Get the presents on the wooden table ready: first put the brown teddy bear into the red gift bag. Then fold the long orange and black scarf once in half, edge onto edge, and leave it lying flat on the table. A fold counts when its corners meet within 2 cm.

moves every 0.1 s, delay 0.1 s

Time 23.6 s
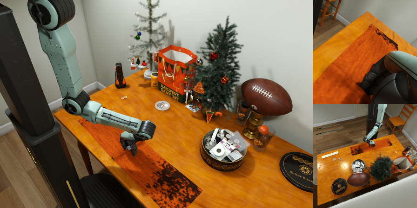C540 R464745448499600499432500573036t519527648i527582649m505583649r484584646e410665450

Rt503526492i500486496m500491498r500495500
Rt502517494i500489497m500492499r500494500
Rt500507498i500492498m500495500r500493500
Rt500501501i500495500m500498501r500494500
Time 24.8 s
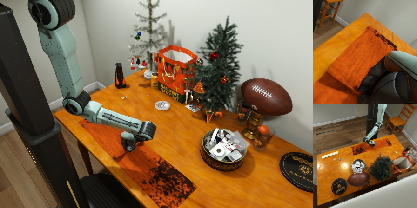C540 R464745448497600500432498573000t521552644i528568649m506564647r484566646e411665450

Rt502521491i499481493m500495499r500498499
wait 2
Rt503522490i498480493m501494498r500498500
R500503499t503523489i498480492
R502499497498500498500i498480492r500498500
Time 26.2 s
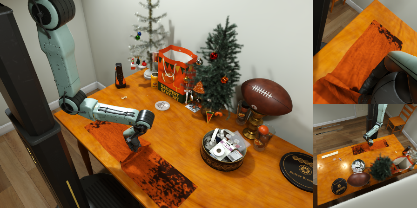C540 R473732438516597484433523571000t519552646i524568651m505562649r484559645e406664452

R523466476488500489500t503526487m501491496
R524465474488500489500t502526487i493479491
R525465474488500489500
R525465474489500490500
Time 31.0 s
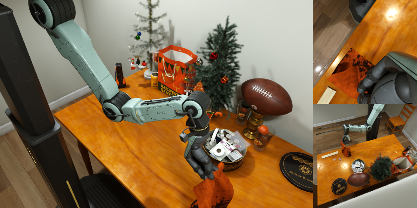C540 R544672363555560442459580544000t521554646i530566652m506562650r484559645e460649424

R464503538
R464504538499500500500
R465504539499500499500
R464505539499501499500
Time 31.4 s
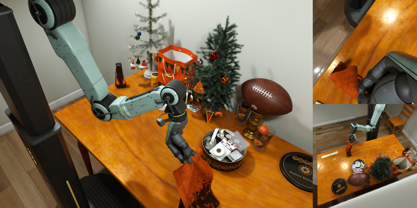C540 R528673380556559442459580543000t521554646i530566652m506562650r484559645e445658435

R464507537
R465512537
R467516536502500502500
R468522534504500504500
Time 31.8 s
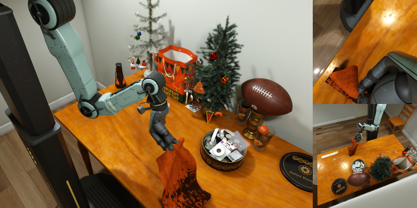C540 R512676397556558441460581543000t521554646i530566652m506562650r484559645e427663445

R470526532506500505500
R473531529507500506500
R475534526509500508500
R476536525510500509500
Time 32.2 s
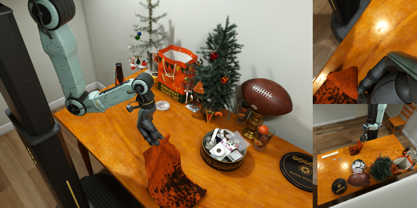C540 R499688411551566445455575548000t521554646i530566652m506562650r484559645e412665450

R477536525510499509500
R477537524511499510500
R477537524512500511500
R478537524512500511500
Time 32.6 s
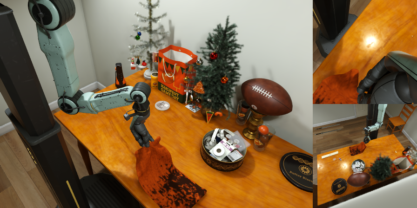C540 R488705423541580456445560558000t521554646i530566652m506562650r484559645e404664452

R478537524512500511500
R477536524512500511500
R477535524512500510500
R478531523511500510500
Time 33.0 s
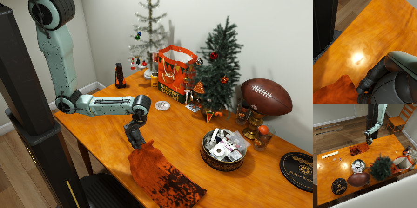C540 R477722434527592471437539567000t521554646i530566652m506562650r484559645e401664452

R479526522511500509500
R480520522510500508500
R480516521509500508500
R480514520509500508500
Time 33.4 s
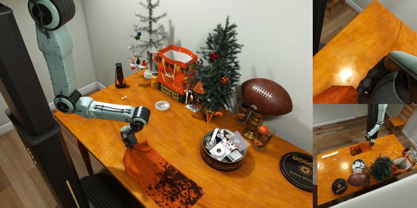C540 R467734445513598486433519572000t521554646i530566652m506562650r484559645e400664452

R481513519509500508500
R486510516507500506500
R491506511505500504500
R495503505
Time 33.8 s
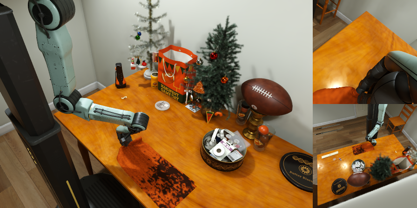C540 R459740454502600498432503573000t521554646i530566652m506562650r484559645e400664452

hold
hold
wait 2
Rt502520490i496481491m500493496r500503500
Rt500502498i497495496m500504498r500509500
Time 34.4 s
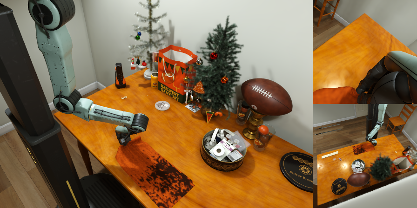C540 R457741455501600500432500573000t521554646i530566652m506562650r484559645e400664452

Rt499484502i498509498m500513499r500513500
Rt499479503i498512499m500514500r500517501
Rt500477503i498513499m500514501r500512500
Rt500490501i499506500m500506501r500507500
